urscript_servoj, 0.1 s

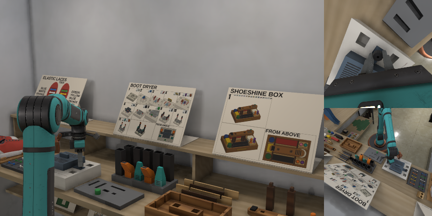R joints -16 7 101 0 72 -103, 693 178 869, 0 0 -100, -88 -48 0, 26. Camera -791 -626 1461, 95 25 -19, 26 -97 0
servoj([-0.2751, 0.1256, 1.7644, -0.0015, 1.2494, -1.7971])
rq_move(196)

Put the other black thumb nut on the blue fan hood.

servoj([-0.2744, 0.1262, 1.7698, -0.0012, 1.2450, -1.2572])
rq_move(201)
